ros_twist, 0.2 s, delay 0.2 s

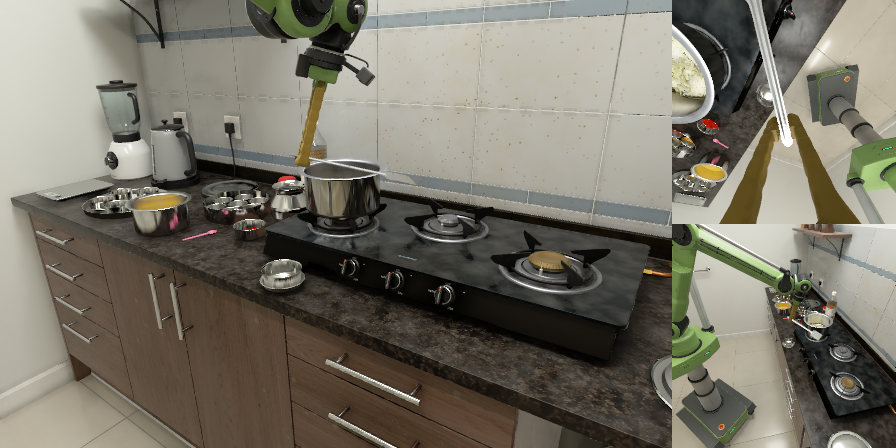R 570 458 289, -27 3 -96, -3 -100 -2, 10. Camera 515 -379 472, 12 93 -35, 99 -14 -3

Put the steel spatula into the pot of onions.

twist: {linear: {x: -0.064, y: 0.220, z: 0.052}, angular: {x: 0.00, y: 0.22, z: -0.18}}
gripper: {position: 0.000}
